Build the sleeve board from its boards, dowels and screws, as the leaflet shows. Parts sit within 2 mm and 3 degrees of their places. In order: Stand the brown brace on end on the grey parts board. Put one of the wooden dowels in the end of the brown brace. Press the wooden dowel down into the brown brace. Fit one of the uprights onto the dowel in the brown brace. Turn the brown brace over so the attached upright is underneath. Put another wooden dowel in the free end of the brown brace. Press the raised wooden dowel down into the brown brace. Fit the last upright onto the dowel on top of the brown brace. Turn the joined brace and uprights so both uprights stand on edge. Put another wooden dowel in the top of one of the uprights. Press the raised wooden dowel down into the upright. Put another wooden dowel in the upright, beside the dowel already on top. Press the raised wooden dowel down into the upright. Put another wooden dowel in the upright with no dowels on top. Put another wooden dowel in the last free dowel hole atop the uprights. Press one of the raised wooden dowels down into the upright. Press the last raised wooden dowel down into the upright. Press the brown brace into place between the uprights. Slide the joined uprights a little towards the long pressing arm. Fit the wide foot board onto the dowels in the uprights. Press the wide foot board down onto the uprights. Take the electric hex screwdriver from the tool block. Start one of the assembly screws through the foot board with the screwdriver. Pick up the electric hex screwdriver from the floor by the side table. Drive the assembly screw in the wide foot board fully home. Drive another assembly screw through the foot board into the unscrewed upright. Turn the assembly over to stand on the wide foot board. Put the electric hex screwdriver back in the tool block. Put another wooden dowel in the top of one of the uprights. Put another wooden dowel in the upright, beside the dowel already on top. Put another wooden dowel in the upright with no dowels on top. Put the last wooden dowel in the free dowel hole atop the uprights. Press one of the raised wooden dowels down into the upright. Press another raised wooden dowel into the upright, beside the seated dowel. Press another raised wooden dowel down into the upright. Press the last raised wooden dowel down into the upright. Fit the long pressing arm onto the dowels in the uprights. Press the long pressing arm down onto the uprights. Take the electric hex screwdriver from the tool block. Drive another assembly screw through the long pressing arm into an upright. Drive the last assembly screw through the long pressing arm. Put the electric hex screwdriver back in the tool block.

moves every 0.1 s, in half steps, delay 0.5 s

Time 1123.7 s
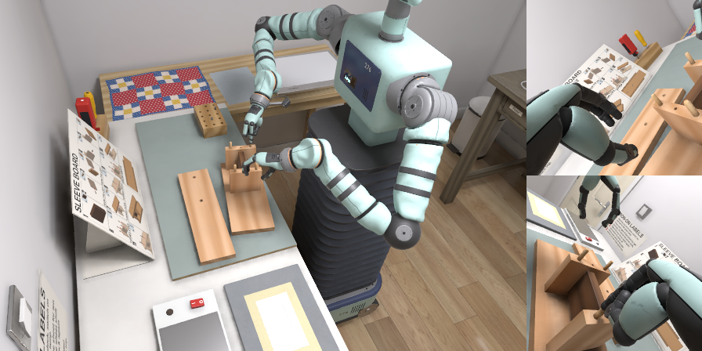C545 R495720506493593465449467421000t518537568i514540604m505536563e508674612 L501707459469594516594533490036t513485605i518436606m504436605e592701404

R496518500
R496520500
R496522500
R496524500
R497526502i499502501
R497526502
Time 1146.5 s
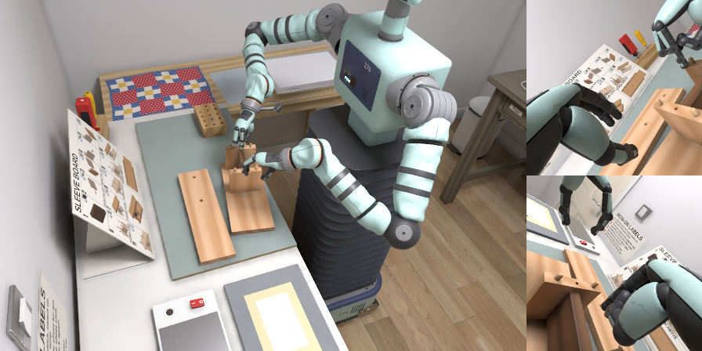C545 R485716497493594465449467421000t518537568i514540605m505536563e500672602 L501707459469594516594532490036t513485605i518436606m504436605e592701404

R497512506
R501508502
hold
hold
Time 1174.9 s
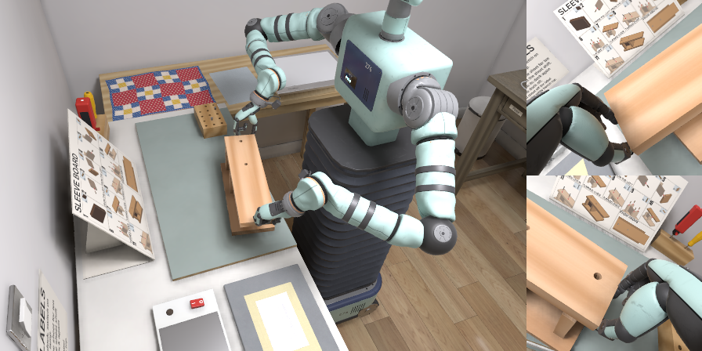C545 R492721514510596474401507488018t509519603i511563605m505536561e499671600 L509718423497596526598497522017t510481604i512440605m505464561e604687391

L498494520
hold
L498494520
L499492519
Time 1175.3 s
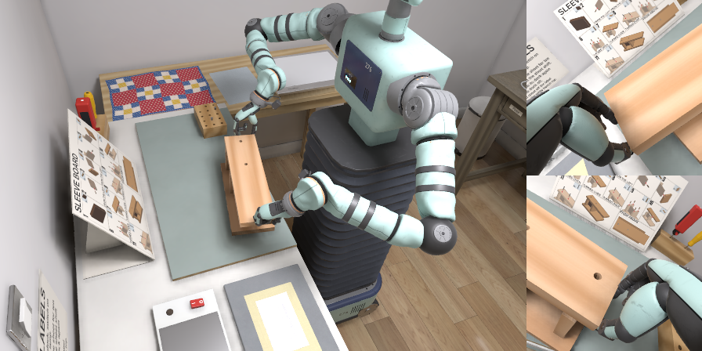C545 R492721514510596474401507488018t509519603i511563605m505536561e499671600 L509718423497596526598497522017t510481604i512439605m505464561e604687391

hold
hold
hold
R509502488
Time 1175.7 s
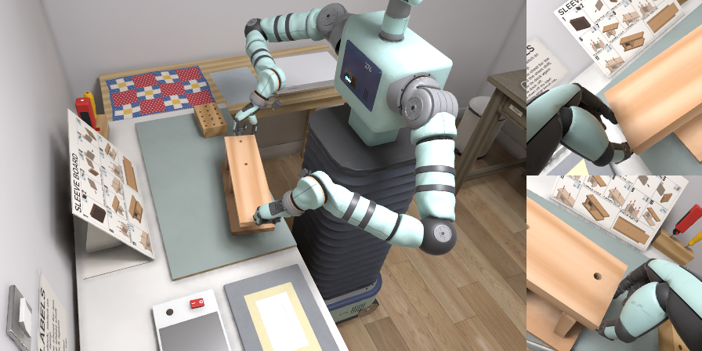C545 R492721514510596474401507488018t509519603i511563605m505536561e499671600 L509717423497596526598497522017t510480604i512439605m505464561e604687391

hold
hold
R508500493t504500501 L499496514t503501501i501502500
R506498499t503498501i501498500 L501498509t503503501i501500500m500500501
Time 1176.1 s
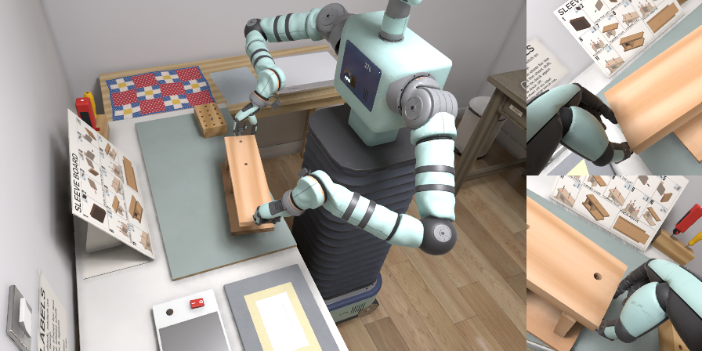C545 R492721514510596474401507488018t509519603i511562605m505536561e499671600 L509717423498596526598496522017t510480604i512439605m505464561e604686391

R505500504t503497501i501500500m500500501 L502496503t503504501i501499500
R504496507t503496501i501501500 L503492501t503504500i501498500
R503482510t503496500 L504480495t503505500i501498500m500500501
R503468510t503497500i501500500 L506468494i501498500
R501458506498496501500t501499500 L503460498
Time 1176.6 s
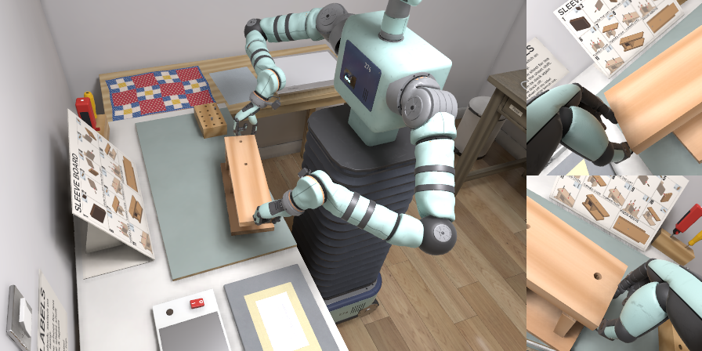C545 R493721514511596474401507487018t509519604i511563605m505536561e499671601 L508717423498596527598496521017t510480604i512439605m505464561e604686391

R501456502499492503500 L500458504t500500501
R499470498500488507500 L496468521498504504500t500499500
R497490495498484508500 L492484535497506506500i500501500
R499496494496482509500 L490492543496506509500
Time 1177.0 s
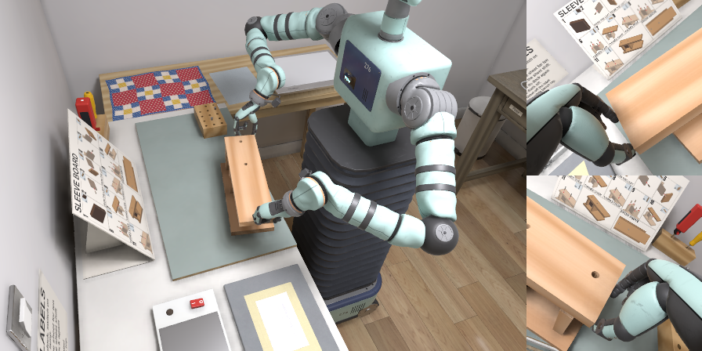C545 R493719516511596473401508486022t512516604i512564605m505536562e499668603 L509714422498596528598497520022t512484604i513437605m505464562e604684389

R500496496497480511500 L491496547496508509500
R500496496497480511500 L492496549496508509500
R499498494497482511500 L491496545496506509500
R500498493497482511500 L491498545498506508500
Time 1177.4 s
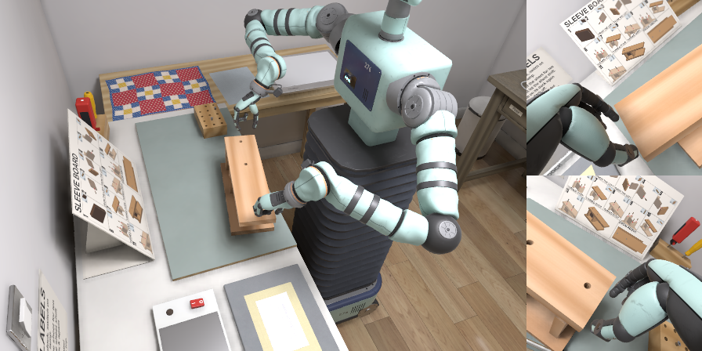C545 R492712515510596473402504479022t513515604i513563605m505536562e499664605 L508707425496596527598499518023t513485605i513436605m505464562e601682388

R500498493498482508500 L491498545498508508500
R499498494498480508500 L491496545496508509500e480530521
R498498497497480511500 L491496545496506509500
R498496497497482511500 L492496546496506509500
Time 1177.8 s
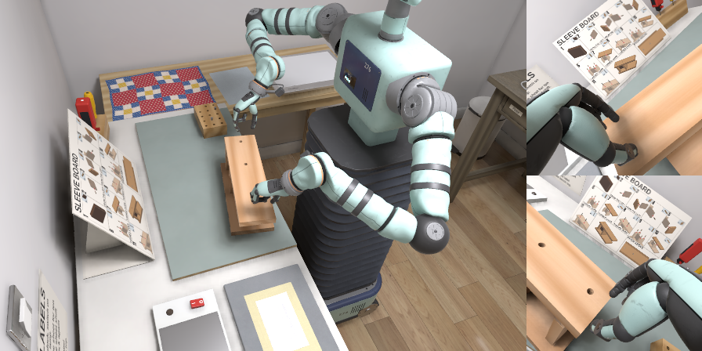C545 R491712514506596472407495463022t513515604i513563605m505536562e500664607 L505707436490597524599507512022t513484604i513437605m505464562e597686391

R499496494496482509500 L491494547496508509500
R500496493496480509500 L491496547496508509500
R501496495496482509500 L492498546498506508500
R500496496497482511500 L492498546498506508500
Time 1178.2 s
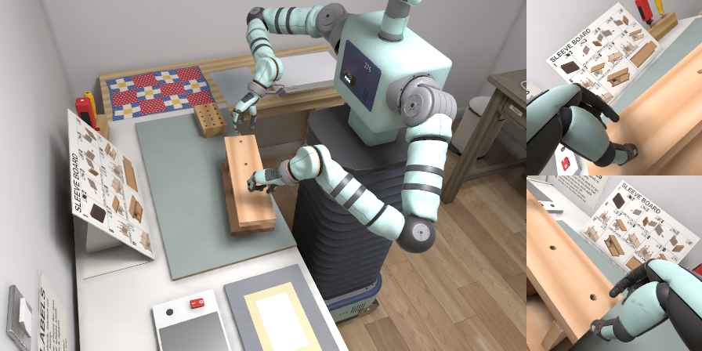C545 R490712512503596472413488451022t513515604i513563605m505536562e501664609 L503707445486596523599513507022t513484604i513437605m505464562e592692396

R499496494497480511500 L491498545496508509500
R499496494496480509500 L490496543496508509500
R499498494498482508500 L490496543496506509500
R500498496499482510500 L492498542496506509500
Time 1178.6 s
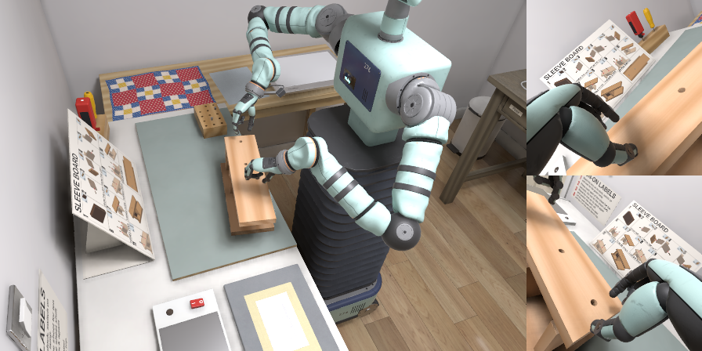C545 R489711510500595469424480438022t513515604i513563605m505536562e502663610 L500706457480596521598520501022t513484604i513437605m505464562e587697401

R501496495497482511500 L494498541498508508500
R501496495496484509500e497486499 L494496538498506508500
R500496496498486508500 L496496533498504508500
R501496497499490505500 L498498524499504505500
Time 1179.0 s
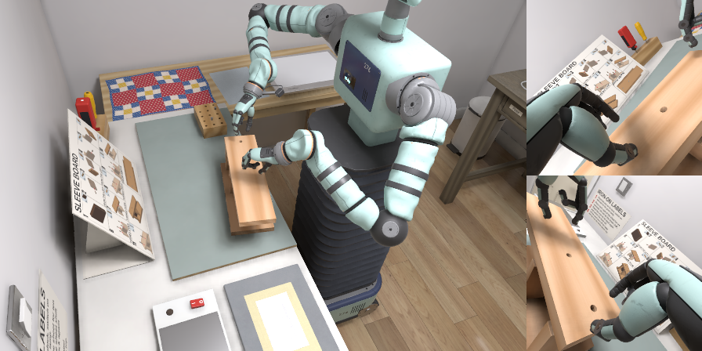C545 R488711509498594467434474429022t513515604i513563605m505536562e502661611 L498706465476595519597526496022t513484604i513437605m505464562e582701407

R501498497499494503500 L499498514499504503500
hold
hold
hold
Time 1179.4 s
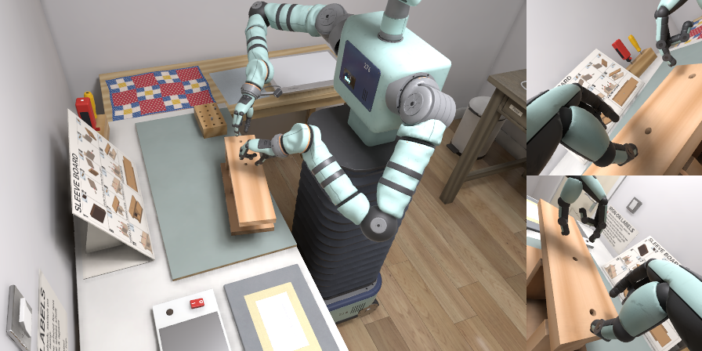C545 R487711507495594465447468421022t513515604i513563605m505536562e502659612 L496706475470594518594532490022t513485604i513437605m505464562e578703412

hold
hold
L503498498
hold
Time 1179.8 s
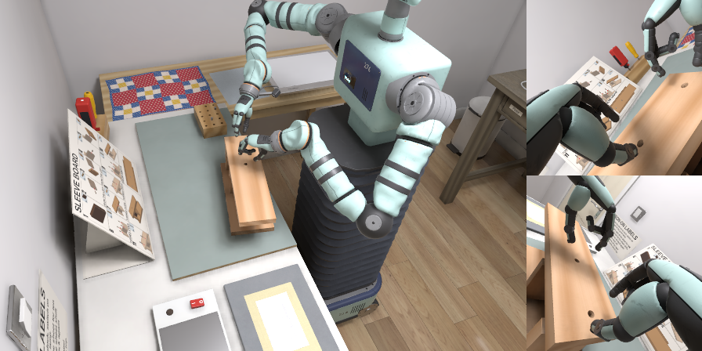C545 R487711507494593465450467420022t513515604i513563605m505536562e502658611 L496706477469594518594533488022t513485604i513437605m505464562e578703413

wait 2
Lt503499501i500496500m500500501
Lt523488499i500483499m499501512
Lt540469489i504465493m498476538
Lt541452474i508451480m498432538
Lt520444463i507460479m499414514
Lt496452465i506477483m500431491
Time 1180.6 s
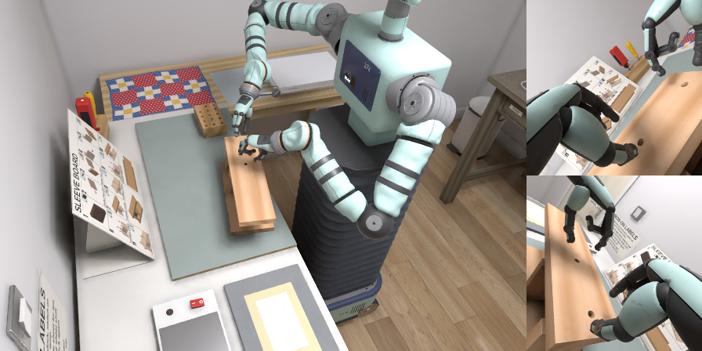C545 R487711507495593465450467420022t513515604i513563605m505536562e502658611 L496706477469594518594533488022t514484604i513436605m505464562e578703413

Li503492492
Lt494490491i501500501m500491494
Lt496503503i495519516m500516509
Lt495517510i492547525m500557512
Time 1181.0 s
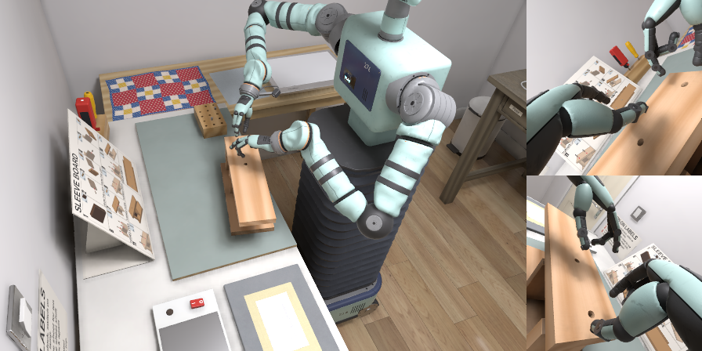C545 R487711507495593465450467420022t513515604i513563605m505536562e502658611 L496706477469594518594533488031t560442584i519389591m503409606e578703413

Lt485529511i493568519m501581485
Lt475538503i498560507m502567463
Lt476534498i500537498m502534460
Lt483523495i501513497
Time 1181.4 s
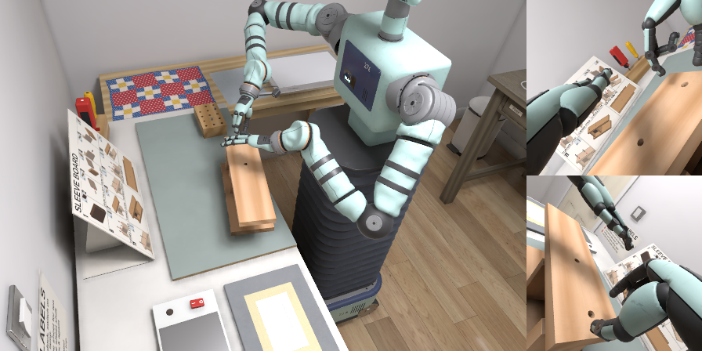C545 R487711507495593465450467420022t513515604i513563605m505536562e502658611 L496706477469594518594533488017t549417565i519390592m503385598e578703413

Lt490512496i500504499
Lt495503496m500500497
Rt503502500i500503500m500500501 Lt497502498
Rt524514498i501517499m499502515
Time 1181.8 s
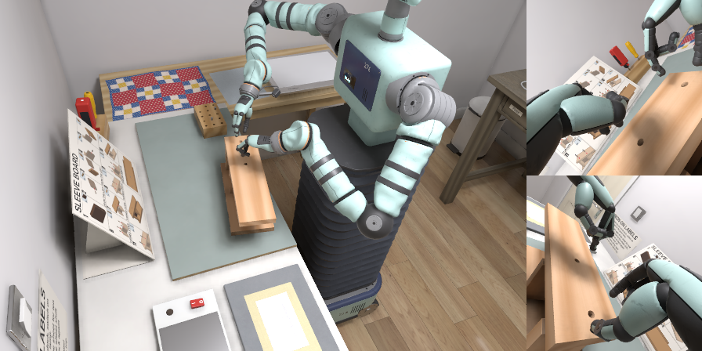C545 R487711507495593465450467420022t513515604i513563605m505536562e502658611 L496706477469594518594533488000t526455572i514458605m505463567e578703413

Rt541532488i504535493m498523538
Rt541548474i508549480m498567538
Rt519556463i507540479m499585514
Rt497546466i506523483m500573486
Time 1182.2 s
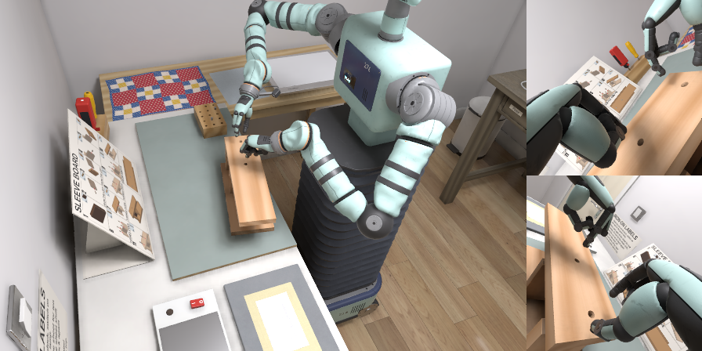C545 R487711507495593465450467420022t515516605i513565605m505536563e502658611 L496706477469594518594533488000t518462568i514459605m505463562e578703413

Ri503508492m501537479
Rt494509493i501499501m500512490
Rt496496504i495481515m500485510
Rt494483510i492454524m499442517
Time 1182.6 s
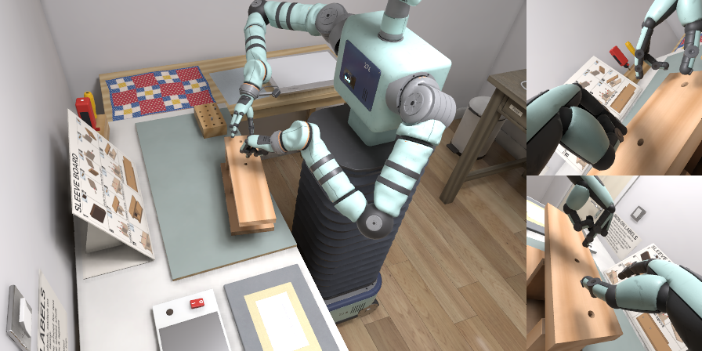C545 R487711507495593465450467420031t561567576i520615587m503606603e502658611 L496706477469594518594533488000t518463568i514460605m505463562e578703413

Rt484471510i493433519m501415491
Rt474462501i497442508m502430466
Rt475467495m503463459
Rt482479496i501486498
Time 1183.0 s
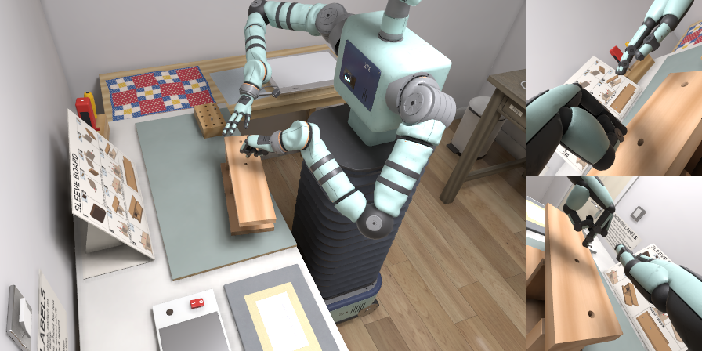C545 R487711507494593465450467420020t550582567i519609592m503619595e502658611 L496706477469594518594533488000t518463568i514460605m505463562e578703413

Rt492490497i500496499
Rt496496498i500497499m500499497
R503500501t498498498i500497499 L502502499
R504504502i500497499 L501510495
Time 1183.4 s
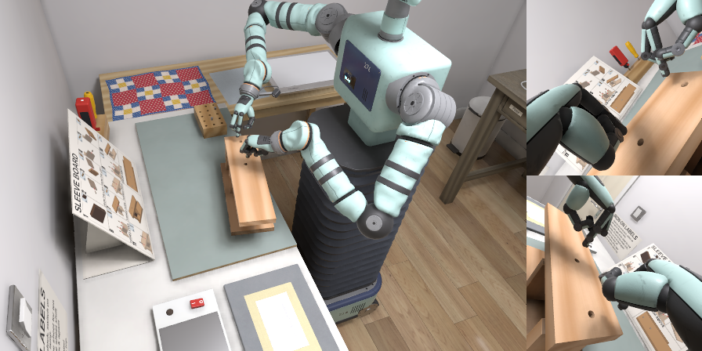C545 R487711507495593465450467420000t528548572i514548607m505539572e502659611 L496706477469594518594533488000t518463568i514460605m505463562e578703413

R505508504 L504514491
R503510505 L504514491
R502510503 L502512492
R502510503 L502514492
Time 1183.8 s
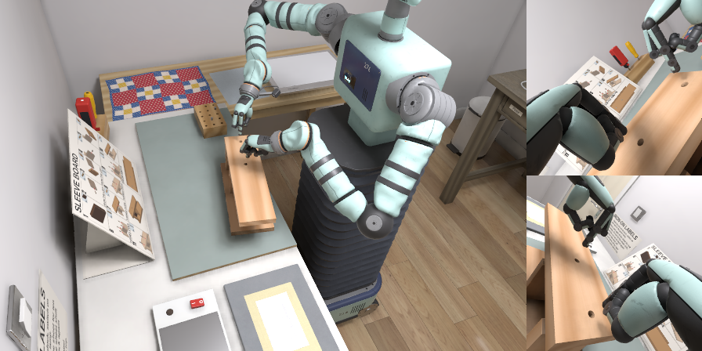C545 R487711507494593465450467420000t519538568i514542605m505536563e502659612 L496707477469594518594533488000t518463568i514460605m505463562e578703413

R502510503 L501514495
R504510502 L502514496
R503508501 L502512499
R502506499 L500508500
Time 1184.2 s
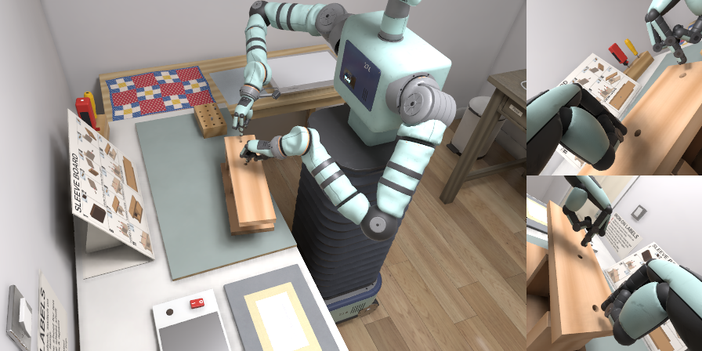C545 R487714508495593464450467420000t518537568i515540604m505536563e503660612 L496711475469594518594533488000t518463568i514460605m505463562e581704412

R501504497 L499504498
R499504498 L499508498
R499508498 L497510499
R499510498i500502501 L497512499
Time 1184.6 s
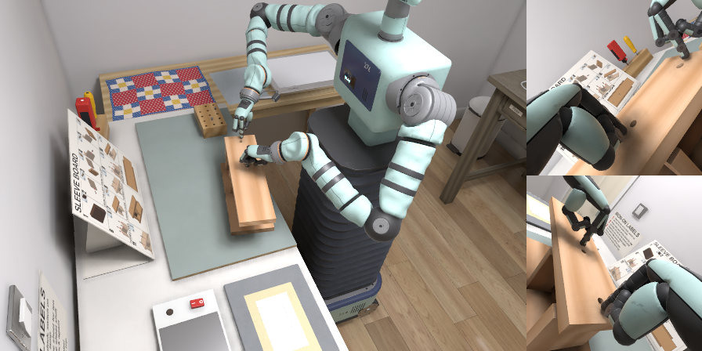C545 R487717508495593464450467420000t518537568i515540604m505536563e504662613 L496714474469594518594533488000t518463568i514460605m505463562e583705412

R496512498 L496514498
R495516496 L496516498
R495518496 L494518497
R494518497 L494520497
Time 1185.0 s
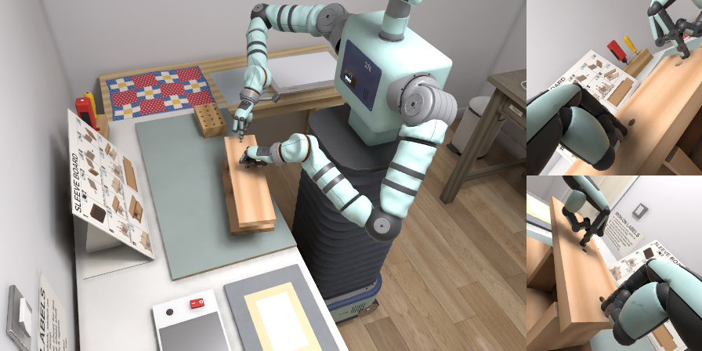C545 R487717508494593464450466420000t518537568i515539604m505536563e504663612 L495715474469593518593534488000t518463568i515460604m505463562e583705412

R493520495 L494522497
R493524495i499502501 L492524498
R491526496 L489526497
R491528496i499503501 L489528497
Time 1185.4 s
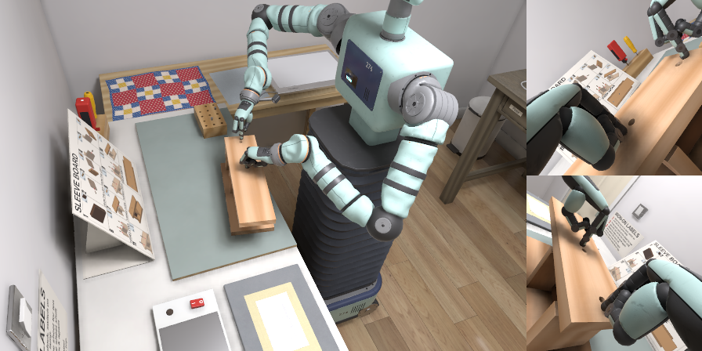C545 R487717508494593464450466420000t518537568i515539604m505536563e504663612 L495715474468593518593534488000t518463568i514460604m505463562e583705412

R491528496 L489530497i500499500
R491530496i499504501 L489532497
R490534494 L489534497i500498501
R490536494i499504501 L489536497i500499500
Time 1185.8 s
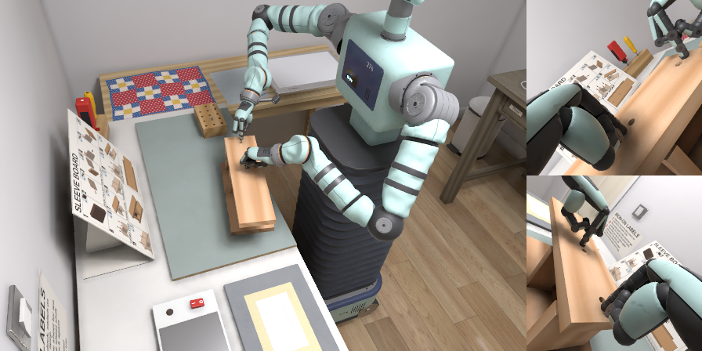C545 R487718508494593463450465420000t518537568i515539604m505536563e504664612 L496716474468593518593535488000t518463568i514460605m505463562e583705412

Ri499503501 L489536497
Ri499505502
R490534494i499504501
hold
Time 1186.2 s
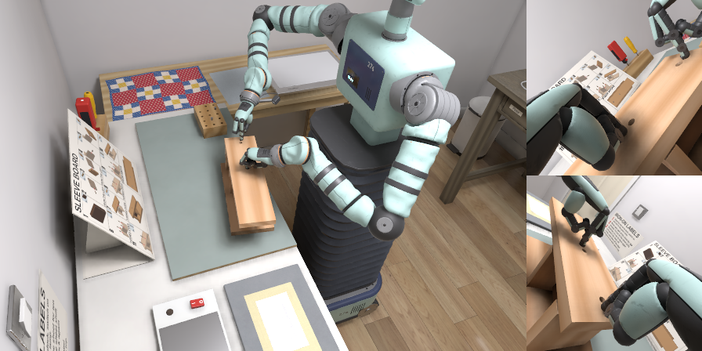C545 R487719508493593463451465420000t518537568i515538604m505536563e504665612 L495716474467593518593535488000t518463568i515461604m505463562e583705412

Ri499506502
hold
Ri499507502
Ri499506502
hold
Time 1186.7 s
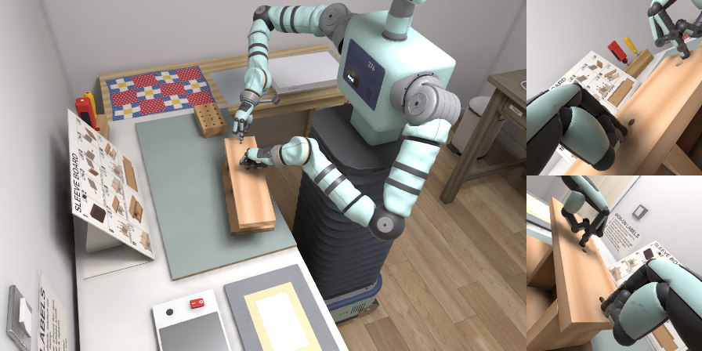C545 R487719508493593463451465421000t518537568i515539604m505536563e504665612 L495716474467593518593535488000t518463568i515461604m505463562e583705412

R491530493i499505502 L492532498
R493526495i499507502 L492526498
R495520496 L495520499i500498500
R498512497i499506502 L497514499
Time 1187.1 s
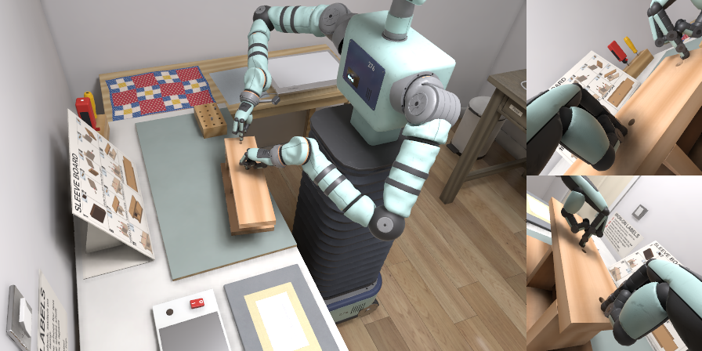C545 R487719508493593463451465421000t518537568i515539604m505536563e504665612 L495716474467593518593535488000t518463568i515461604m505463562e583705412

R501506497 L498506501
R502498496i499506502 L501500502
R505492497i499505501 L504494502i499498500
R508488498i499503501 L506490503i499497500
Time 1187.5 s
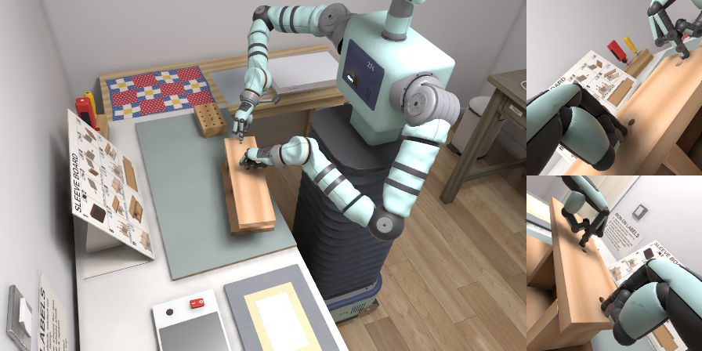C545 R487719508494593464450465420000t518537568i515540604m505536563e504665612 L495716474468593518593535488000t518463568i515461604m505463562e583705412

R513488499i500497499 L513488506i499497500
R521490500 L521490508i500499500
R525494499i501495499 L527494510
R526496496 L528496512i500499500
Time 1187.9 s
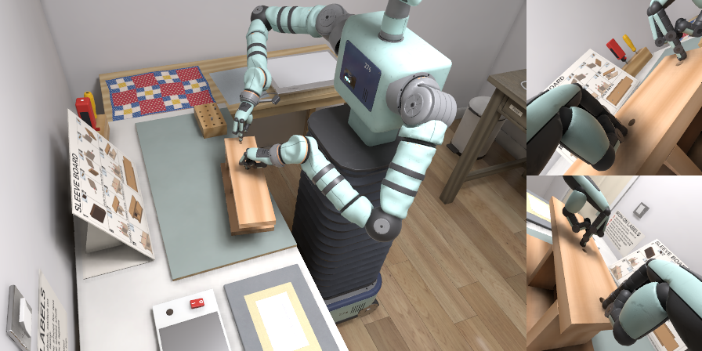C545 R487718508495593465450467420000t518537568i514545606m505536563e504664612 L495716474469594518594533488000t518463568i515461604m505463562e583705412

R525498495 L523500512i500499500e511508503
R521502497 L519504509i500499500
R517506497 L513504506i500499500
R511506498 L508506502i499500500
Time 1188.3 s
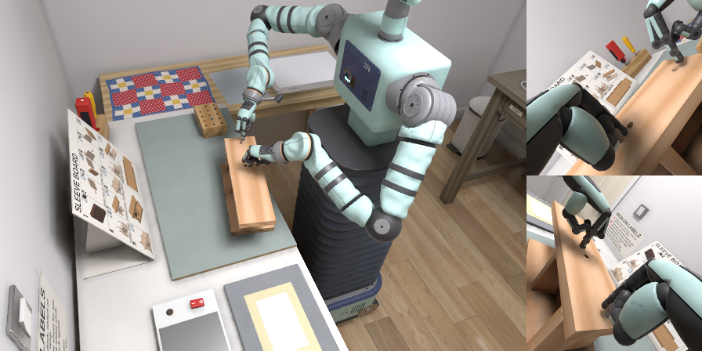C545 R491716508494593465450467420000t518537568i514542605m505536563e504664612 L499714476469594518594533488000t518463568i515462604m505463562e585706413

R506506499 L504508500i499500500
R502508499 L500506500i500499501
R500508500 L500506500i500498501
R500506500 L500508500
